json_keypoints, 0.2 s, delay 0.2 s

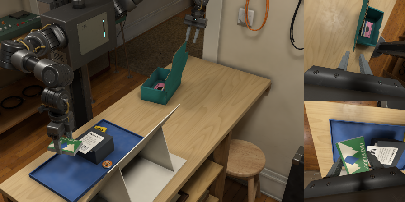R 512 -595 987, 0 -1 -100, -30 95 -1, 70. L 548 274 1087, -3 -35 -93, -98 -19 10, 30. Base. Camera 1380 -1246 1879, -48 67 -56, 82 57 -1
{"right": {"points": [512.0, -594.0, 1107.2, 525.5, -637.7, 987.6, 498.9, -552.3, 986.9]}, "left": {"points": [551.5, 316.9, 1199.6, 523.9, 269.6, 1089.9, 572.6, 279.2, 1084.9]}, "base": [0.0, 0.0, 0.000]}

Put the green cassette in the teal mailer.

{"right": {"points": [511.9, -500.3, 1108.8, 513.6, -543.8, 988.8, 510.3, -457.1, 988.7]}, "left": {"points": [551.7, 317.3, 1199.4, 524.2, 269.9, 1089.8, 572.9, 279.5, 1084.7]}, "base": [-0.2, 0.0, 0.000]}
